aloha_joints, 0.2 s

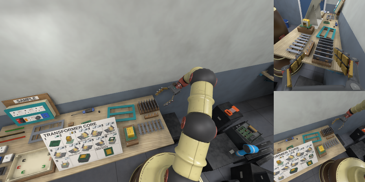R joints 33 49 19 68 37 90 20, 584 -161 879, -16 82 -55, 95 28 13, 110. Torso joints 179. Base. Camera 55 169 1669, 64 -15 -75, -22 -97 0
[0.577, 0.852, 0.332, 1.188, 0.642, 1.578, 0.356, 0.84, 0.179, 0.000, 0.000, 0.000]

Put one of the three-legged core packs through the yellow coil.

[0.603, 0.970, 0.308, 1.105, 0.716, 1.693, 0.383, 0.81, 0.179, 0.000, 0.000, 0.000]
